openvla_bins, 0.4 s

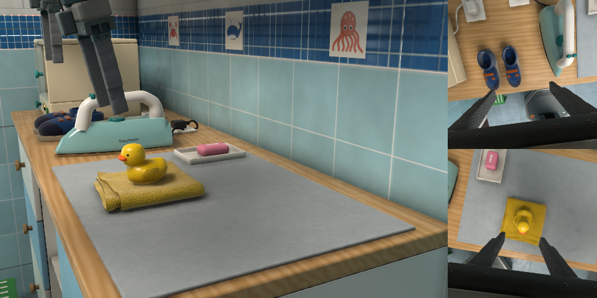R -190 -79 797, 19 92 34, 48 21 -85, 82. L -442 -240 1226, 0 97 25, 45 22 -86, 128. Camera 287, -1 -97 -25

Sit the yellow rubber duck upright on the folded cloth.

done
